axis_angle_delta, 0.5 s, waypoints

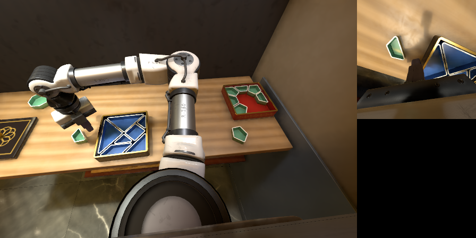R 584 304 69, 0 0 -100, 60 -80 0, 0. Base. Head -6 54. Camera 243 -7 549, 59 -6 -81, -10 -99 0

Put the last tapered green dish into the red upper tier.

position: -0.8 6.6 -1.5; rotation: 0.15 -0.36 -0.92 1.1; gripper: 0.0
